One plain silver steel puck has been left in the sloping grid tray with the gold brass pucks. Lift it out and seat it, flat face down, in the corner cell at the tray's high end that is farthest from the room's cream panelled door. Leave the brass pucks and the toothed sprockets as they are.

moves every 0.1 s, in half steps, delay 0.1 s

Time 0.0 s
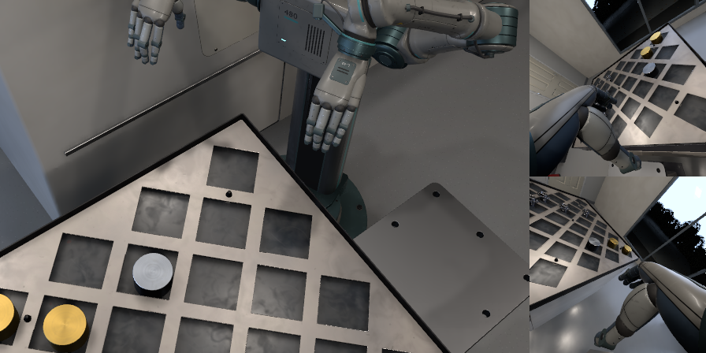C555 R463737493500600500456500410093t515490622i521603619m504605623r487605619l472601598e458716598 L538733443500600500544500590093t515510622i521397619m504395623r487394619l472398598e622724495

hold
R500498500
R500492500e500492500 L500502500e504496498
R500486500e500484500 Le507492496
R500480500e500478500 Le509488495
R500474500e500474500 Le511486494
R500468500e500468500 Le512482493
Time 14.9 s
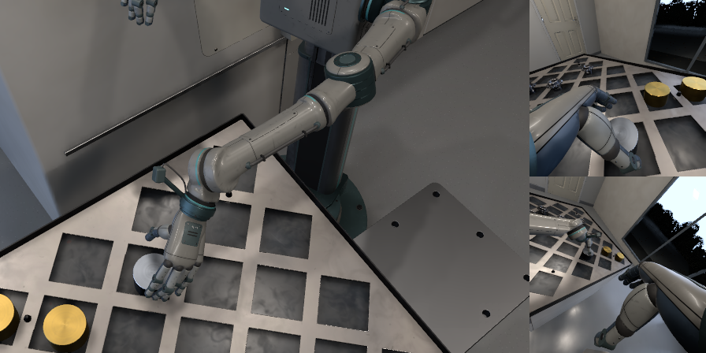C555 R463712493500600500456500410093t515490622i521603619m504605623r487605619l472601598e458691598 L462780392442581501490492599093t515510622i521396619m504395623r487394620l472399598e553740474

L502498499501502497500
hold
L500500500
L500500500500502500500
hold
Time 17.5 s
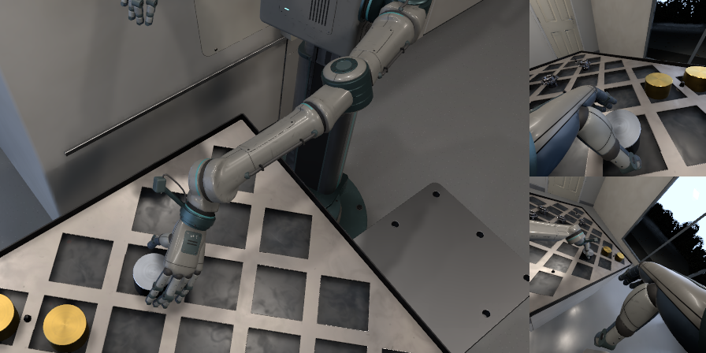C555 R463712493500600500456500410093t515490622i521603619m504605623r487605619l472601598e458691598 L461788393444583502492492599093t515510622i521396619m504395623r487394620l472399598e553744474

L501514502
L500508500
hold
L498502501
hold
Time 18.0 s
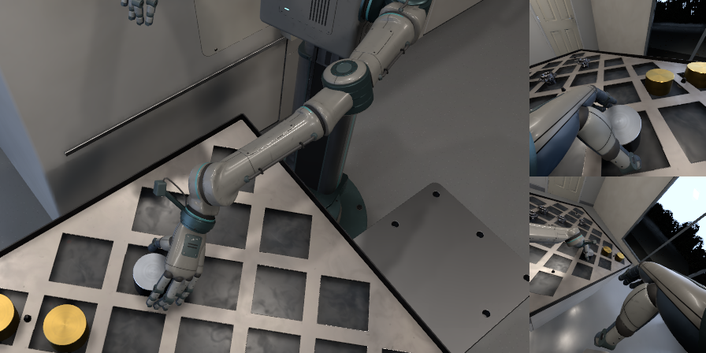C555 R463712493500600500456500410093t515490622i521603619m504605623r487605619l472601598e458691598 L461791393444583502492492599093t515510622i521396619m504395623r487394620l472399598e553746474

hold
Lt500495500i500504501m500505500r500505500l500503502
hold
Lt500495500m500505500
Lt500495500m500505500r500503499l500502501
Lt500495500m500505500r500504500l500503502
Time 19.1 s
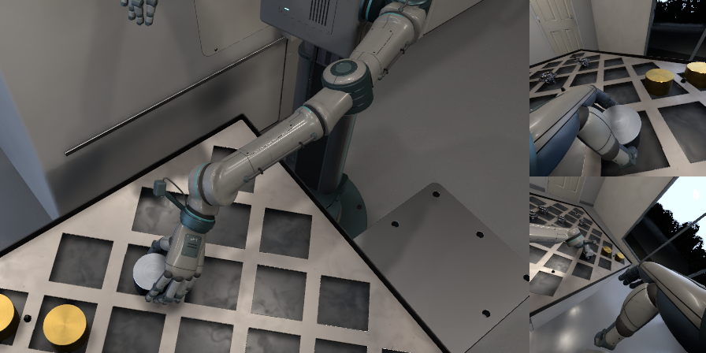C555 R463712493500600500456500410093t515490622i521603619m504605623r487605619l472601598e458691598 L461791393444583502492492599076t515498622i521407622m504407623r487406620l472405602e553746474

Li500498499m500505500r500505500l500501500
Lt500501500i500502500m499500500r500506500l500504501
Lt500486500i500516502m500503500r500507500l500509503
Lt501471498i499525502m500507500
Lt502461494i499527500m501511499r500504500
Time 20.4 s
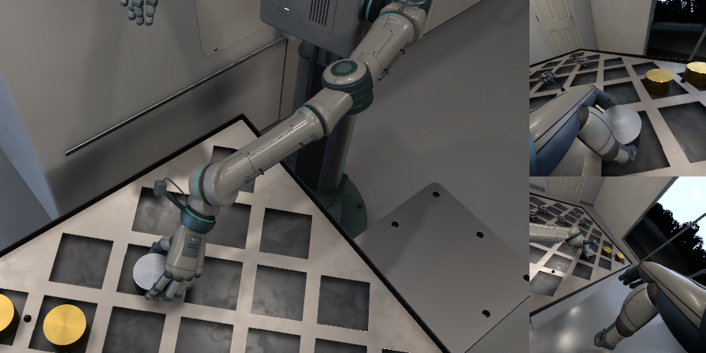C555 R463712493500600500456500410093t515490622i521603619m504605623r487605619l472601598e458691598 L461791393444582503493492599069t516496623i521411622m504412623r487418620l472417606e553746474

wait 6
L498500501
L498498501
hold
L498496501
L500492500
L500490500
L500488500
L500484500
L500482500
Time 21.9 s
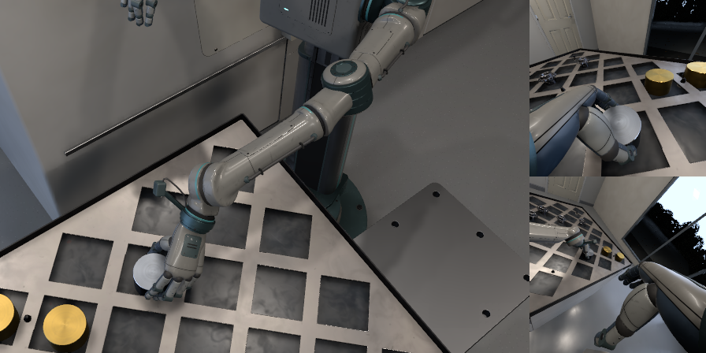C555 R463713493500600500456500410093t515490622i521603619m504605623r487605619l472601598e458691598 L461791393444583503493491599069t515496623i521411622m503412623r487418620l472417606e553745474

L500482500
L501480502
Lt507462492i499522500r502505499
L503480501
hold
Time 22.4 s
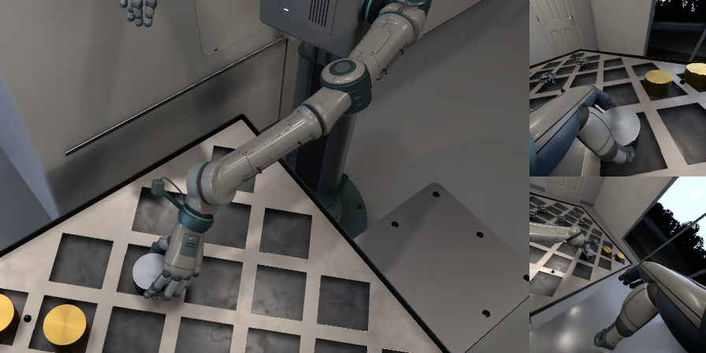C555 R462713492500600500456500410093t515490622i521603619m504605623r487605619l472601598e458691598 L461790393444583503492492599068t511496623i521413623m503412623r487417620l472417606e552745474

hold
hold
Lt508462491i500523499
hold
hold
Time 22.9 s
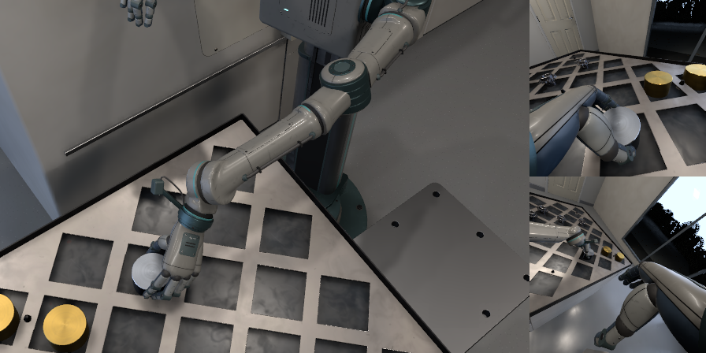C555 R462713492500600500456500410093t515490622i521603619m504605623r487605619l472601598e458691598 L461789393444583502492492599068t514496623i520412623m503412623r487418619l472417606e552745475

hold
L505484502
L505482502
L505480502t502462491i500524499m501510498r500505500
L505476502
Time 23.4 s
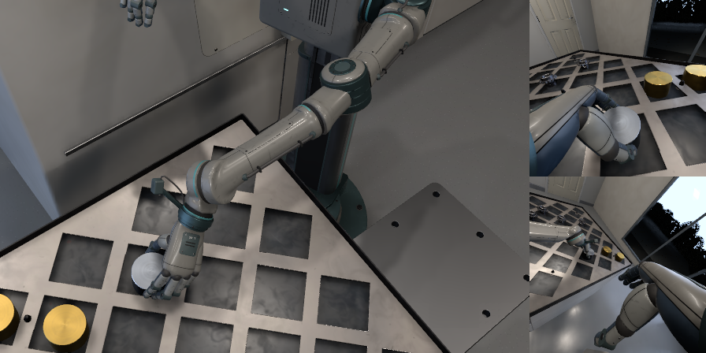C555 R462713492500600500456500410093t515490622i521603619m504605623r487605619l472601598e458691598 L461789393444583502492492599068t515496623i520412622m503412623r488418619l472417606e552745475

L510466501
L510466501
L508470502
L505474504
L502474504
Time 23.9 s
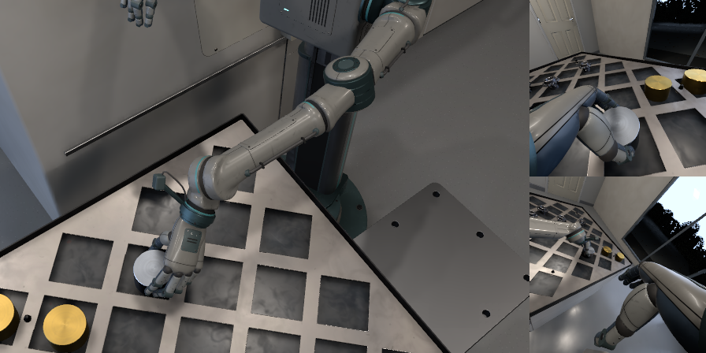C555 R463713492500600500456500410093t515490622i521603619m504605623r487605619l472601598e458691598 L462785392444583502492492599068t511495623i520412623m503412623r487417619l472417606e553742474

L502474504
L505476504
L506476506
L505478504
hold
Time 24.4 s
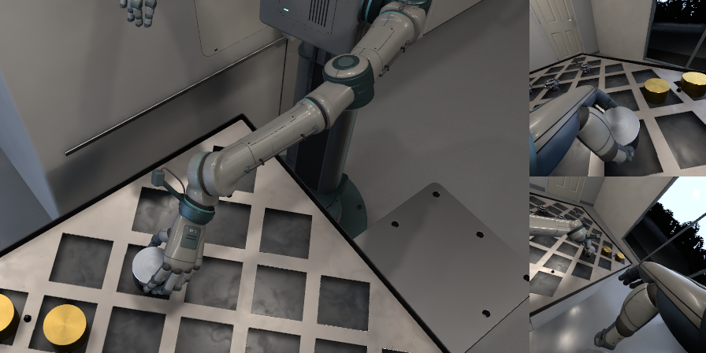C555 R462713492500600500456500410093t515490622i521603619m504605623r487605619l472601598e458691598 L461782392444583502492492599068t511495623i520412623m503412623r487417619l472417606e553741474

L504484503
hold
hold
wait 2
L506484506
L508482507t507462492r501505500
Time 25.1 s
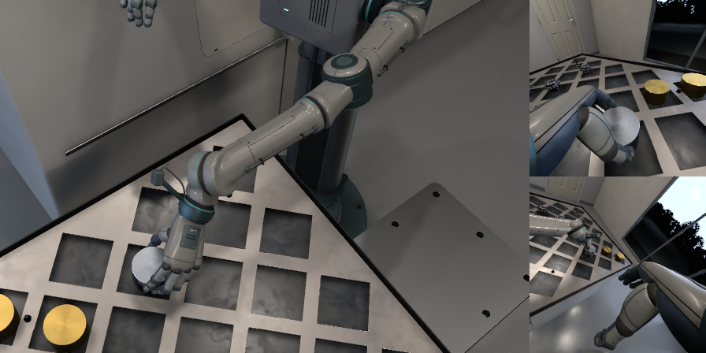C555 R462713492500600500456500410093t515490622i521603619m504605623r487605619l472601598e458691598 L461782392444583502492492599068t511495623i520412623m503412623r487417619l472417606e552741475

L510478510
L512476514
L515474519
L517474523
L519474526
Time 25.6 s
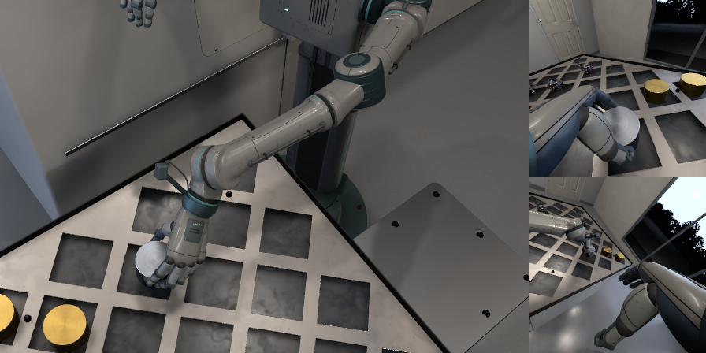C555 R462713492500600500456500410093t515490622i521603619m504605623r487605619l472601598e458691598 L463780395444583502492492599068t511495623i520412623m503411623r487416620l472417606e558738472

L522474531
L526474534
L529474536
L531474540
L533476543
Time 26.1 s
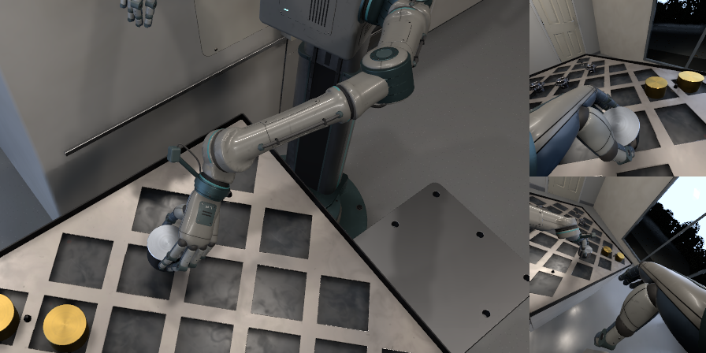C555 R462713492500600500456500410093t515490622i521603619m504605623r487605619l472601598e458691598 L469777402444583502492492599068t511495623i520412623m503411623r487416620l472417606e569730469

L533476548
L535476551
L536476553
L536478553
L537480555
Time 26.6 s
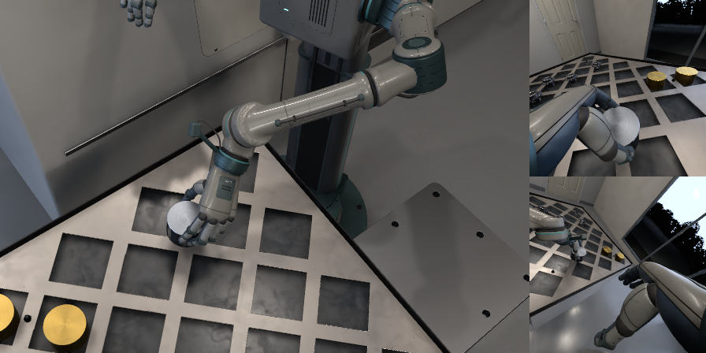C555 R463713492500600500456500410093t515490622i521603619m504605623r487605619l472601598e458691598 L477774415443582502492492599068t511495623i520412623m503411623r487416620l472417606e583723469

L537480555
L536480553
L535482551
L536484553
L535484551
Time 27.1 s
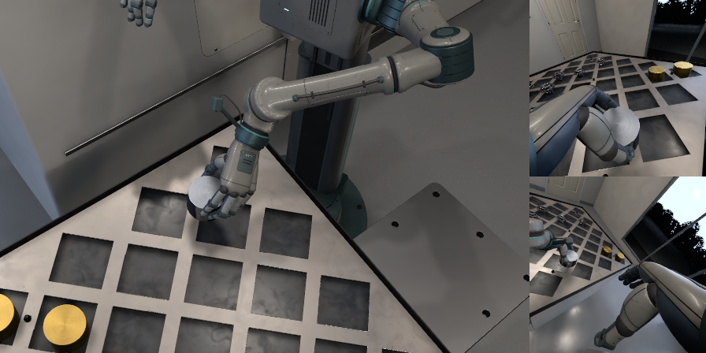C555 R463713492500600500456500410093t515490622i521603619m504605623r487605619l472601598e458691598 L486773429443582502492492599068t511495623i520412623m503411623r487416620l472417606e595718471

L533486548
L532490546
L531492544
L530492545
L528494542
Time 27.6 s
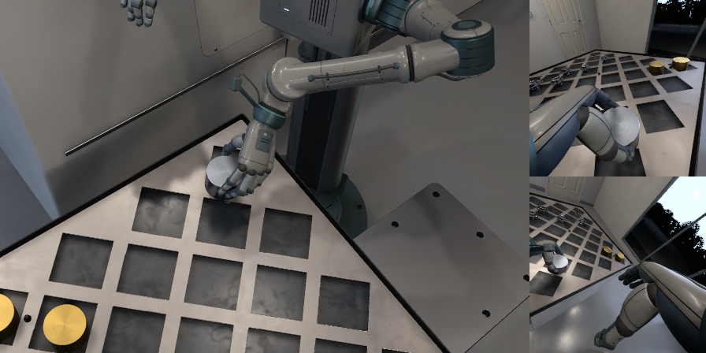C555 R463713492500600500456500410093t515490622i521603619m504605623r487605619l472601598e458691598 L494773441443582502492492599068t511495623i520412623m503411623r487416620l472417606e604716474

L527496537
L526496534
L520496532
L517498527
L515500524
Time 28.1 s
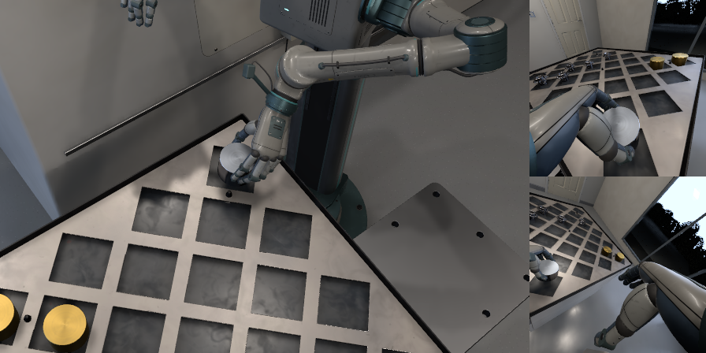C555 R463713493500600500456500410093t515490622i521603619m504605623r487605619l472601598e458691598 L500775450443582502492492599068t511495623i520412623m503411623r487416620l472417606e610715475

L512502518
L509500511
L507498508
L505496504e499508498
hold
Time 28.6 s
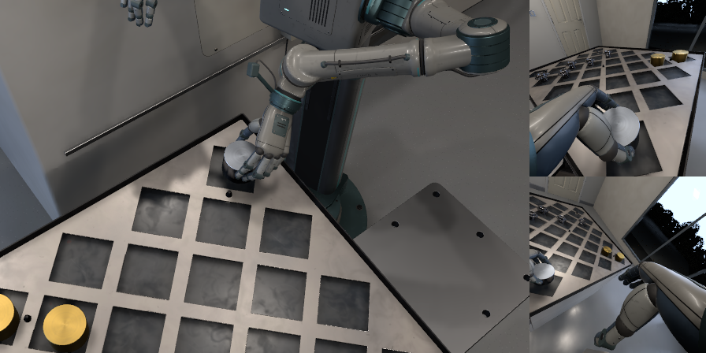C555 R463713493500600500456500410093t515490622i521603619m504605623r487605619l472601598e458691598 L502777453444583502492492599068t511495623i520412623m503411623r487416620l472417606e611716476

hold
L503488505
hold
hold
hold
L502490504
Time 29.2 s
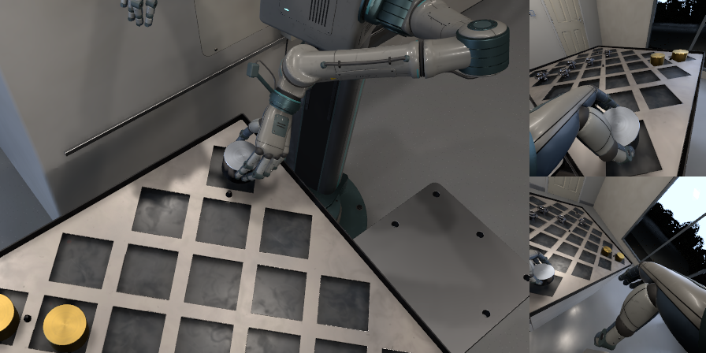C555 R463713493500600500456500410093t515490622i521603619m504605623r487605619l472601598e458691598 L501778453444583502492492599068t511495623i520412623m503411623r487416620l472417606e611717475

L500492504
L498494505
L498494505
L498496505
L501498506
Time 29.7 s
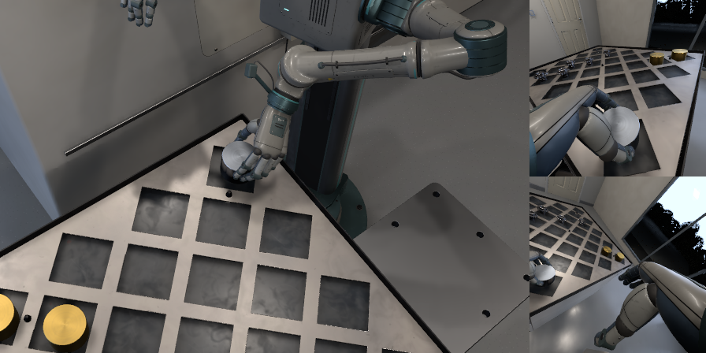C555 R463713493500600500456500410093t515490622i521603619m504605623r487605619l472601598e458691598 L500779453444583502492492599068t511495623i520412623m503411623r487416620l472417606e610717475

L501500506
L503502505
L503504505
L503504505
L501502506
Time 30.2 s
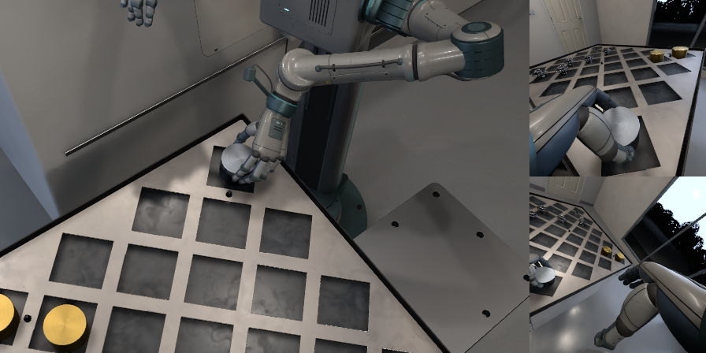C555 R463713493500600500456500410093t515490622i521603619m504605623r487605619l472601598e458691598 L500782454444583502492492599068t511495623i520412623m503411623r487416620l472417606e609717474

L501502506
L502502504
L504502503
L504500503
L504500503
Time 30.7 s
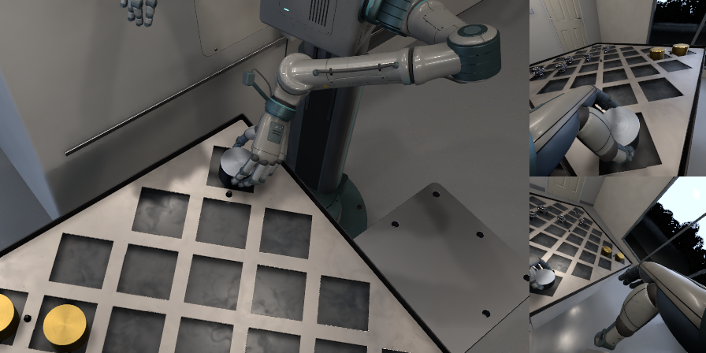C555 R463713493500600500456500410093t515490622i521603619m504605623r487605619l472601598e458691598 L500786454444583502492492599068t511495623i520412623m503411623r487416620l472417606e608718473

L502498504
L503496505
L503496505
L502498504
hold
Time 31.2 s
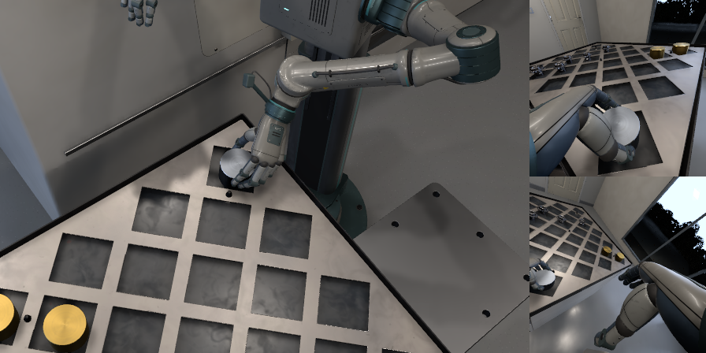C555 R463713493500600500456500410093t515490622i521603619m504605623r487605619l472601598e458691598 L500787455444582502492492599068t513495623i521412622m503412623r487416620l472417606e607719473

hold
L498504505t503471496i500519500m501508499r500504500
Lt501490500i500506501m500503500r500501500
L500504504t500501500i500499500m500499500r500499500l500499500
Lt500503500i500498500m500497500r500497500l500497499
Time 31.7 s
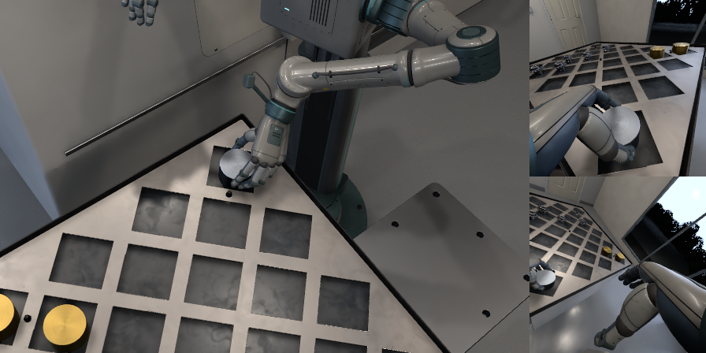C555 R463712493500600500456500410093t515490622i521603619m504605623r487605619l472601598e458691598 L500787455443582502492492599070t513496623i521410622m503411623r487416620l472417606e607719473

Lt500505500i500496500m500495500r500495500l500495499
Lt501515498i500487496m501484499r501481499l500489496
Lt502514499i500484495m501486500r501482500l500489496
Lt502509499i500488496m501490500r501488500l501491496
Lt501502500i500497499l500493496
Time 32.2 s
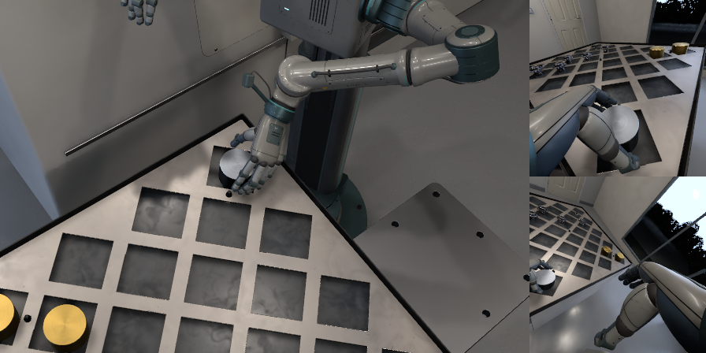C555 R463712493500600500456500410093t515490622i521603619m504605623r487605619l472601598e458691598 L499787455443582502492492599093t514511622i521395618m504396623r488397620l472406602e607719473

Li500502501r500498500l499494497
Lt500499500i500503501l499496498
hold
hold
L500496500
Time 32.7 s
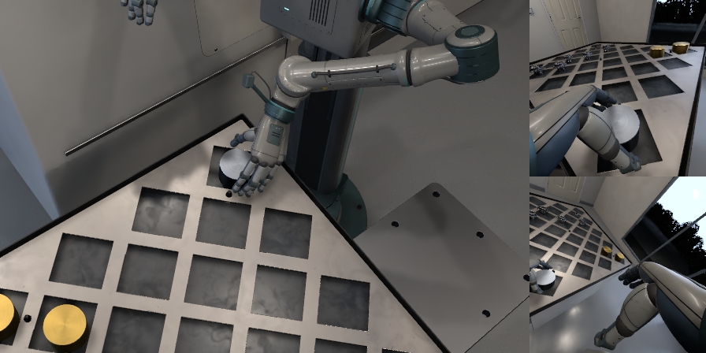C555 R463712493500600500456500410093t515490622i521603619m504605623r487605619l472601598e458691598 L499788455444583502492492599093t515510622i521396619m504394623r488394620l472399599e606719473

L502490499
L501482497
L501478497
L503470496
L506462494
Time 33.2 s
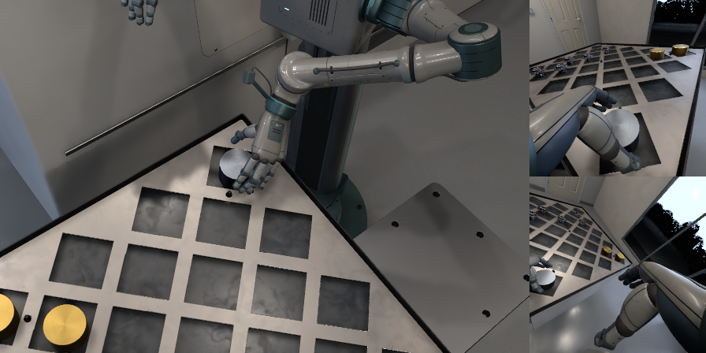C555 R463712493500600500456500410093t515490622i521603619m504605623r487605619l472601598e458691598 L500784455444583502492492599093t515510622i521396619m504394623r488394620l472399599e608718473

L508456493
L509450491
L512450489
L516450487
L519450485
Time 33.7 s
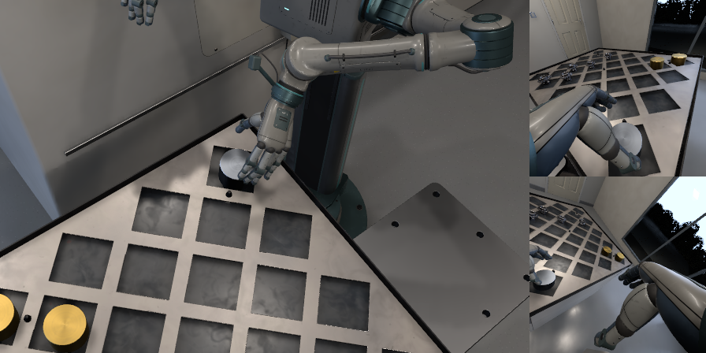C555 R463712493500600500456500410093t515490622i521603619m504605623r487605619l472601598e458691598 L502771452444583502492492599093t515510622i521396619m504394623r488394620l472399599e613715477

L523450483
L524456482
L527464483
L527470483
L527474483
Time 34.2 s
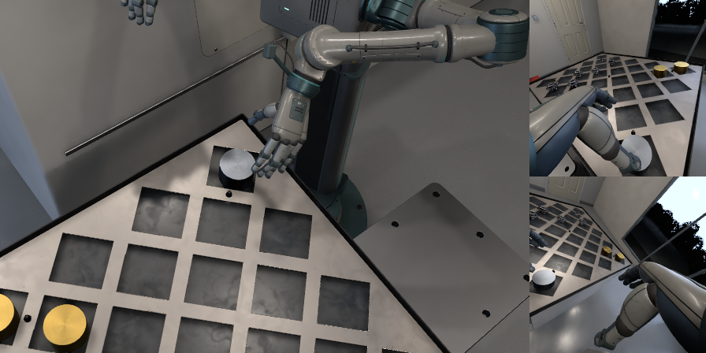C555 R463712493500600500456500410093t515490622i521603619m504605623r487605619l472601598e458691598 L509759448444583502492492599093t515510622i521396619m504394623r488394620l472399599e620715480

L525484484
L522488486
L513494491
L508496493
hold
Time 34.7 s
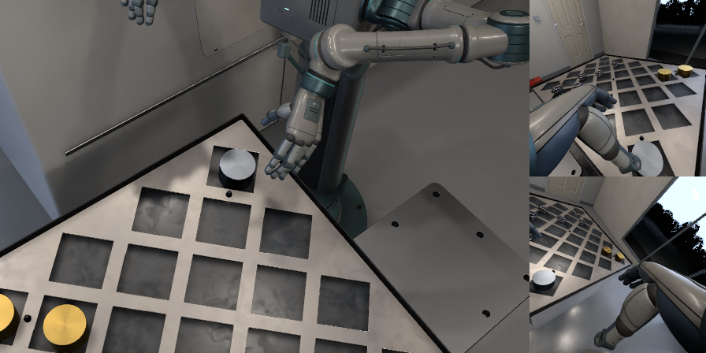C555 R463712493500600500456500410093t515490622i521603619m504605623r487605619l472601598e458691598 L515756444444583502492492599093t515510622i521396619m504394623r488394620l472399599e626717482

hold
hold
hold
hold
hold
